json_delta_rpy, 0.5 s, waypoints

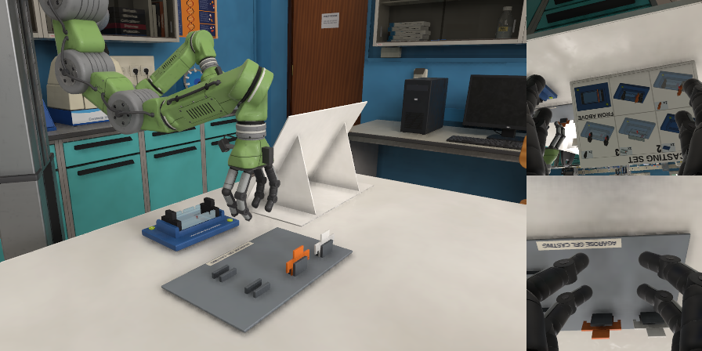R 405 -525 995, 0 1 -100, 85 53 0, 47, tips 19 -31 147, 18 31 146, -18 31 147, -18 -31 146. L 484 17 1130, 24 -48 -85, 93 35 7, 126, tips 18 74 147, 18 -74 147, -18 -74 147, -18 74 147. Base. Camera 179 -1302 1297, 30 91 -28, 95 -31 0

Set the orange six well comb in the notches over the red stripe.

{"right": {"position": {"x": 34.7, "y": -101.0, "z": -5.2}, "rotation": {"roll": -0.6, "pitch": -0.3, "yaw": 0.5}, "thumb": {"thumb_x": 0.0, "thumb_y": 0.2, "thumb_z": 0.0}, "index": {"index_x": 0.0, "index_y": 0.2, "index_z": -0.2}, "middle": {"middle_x": 0.0, "middle_y": -0.1, "middle_z": 0.1}, "ring": {"ring_x": 0.0, "ring_y": 0.2, "ring_z": 0.0}}, "left": {"position": {"x": 0.0, "y": -0.1, "z": -0.1}}}
